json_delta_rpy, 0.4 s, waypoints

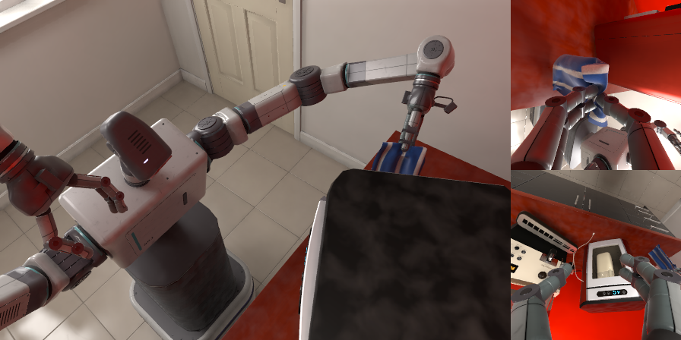R 339 -160 1362, 47 17 -87, -34 94 0, 69, tips 0 -44 146, 12 43 146, -12 43 147. L 592 491 1139, 19 -74 -64, 16 -62 77, 0, tips 0 8 146, 12 -5 146, -12 -5 146. Camera 763 -191 1868, -46 42 -78, 75 65 -9

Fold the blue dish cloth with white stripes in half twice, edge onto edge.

{"right": {"position": {"x": -0.3, "y": 0.1, "z": 0.1}, "thumb": {"thumb_x": 0.0, "thumb_y": -0.2, "thumb_z": 0.0}, "index": {"index_x": 0.0, "index_y": -0.1, "index_z": 0.0}, "middle": {"middle_x": 0.0, "middle_y": 0.3, "middle_z": 0.0}}, "left": {"position": {"x": -11.2, "y": 55.6, "z": -4.2}, "rotation": {"roll": -0.1, "pitch": 0.1, "yaw": -0.5}, "thumb": {"thumb_x": 0.0, "thumb_y": -25.9, "thumb_z": -15.2}, "index": {"index_x": 0.0, "index_y": 19.4, "index_z": -9.9}, "middle": {"middle_x": 0.0, "middle_y": 19.5, "middle_z": -10.4}}}
